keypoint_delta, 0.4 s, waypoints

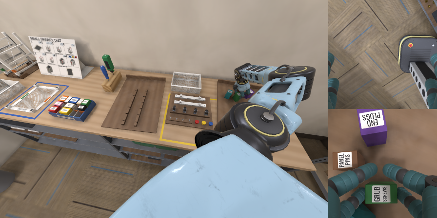R 545 547 551, 48 87 9, 18 0 -98, 5, tips 19 -13 127, 19 8 125, -19 24 131, -19 -27 131. L -535 256 -113, 0 100 0, 75 0 66, 112, tips 19 66 131, 19 -66 131, -19 -66 131, -19 66 131. Base. Head -41 53. Camera 1398, 0 80 60, 100 0 0

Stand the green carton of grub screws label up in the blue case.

R496472499494500526505500475t500489504i500515505m500499500r500507501 L500500500 B500500500 E501500
